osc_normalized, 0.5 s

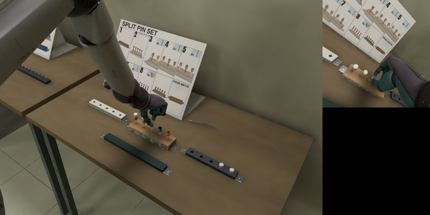R 638 180 79, 6 1 -100, 96 26 6, 3, tips 15 34 124, 16 59 125, 7 45 63, -10 43 56, -22 42 51. Base. Camera 181 -442 725, 50 62 -61, 78 -63 0

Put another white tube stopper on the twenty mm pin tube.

[-0.002, -0.004, -0.030, 0.000, 0.000, 0.000, 0.86, -0.005, -0.110, 0.033, -0.014, 0.111, 0.032, 0.000, 0.000, 0.000, 0.000, 0.000, 0.000, 0.000, 0.000, 0.000, 0.000, 0.000, 0.000]
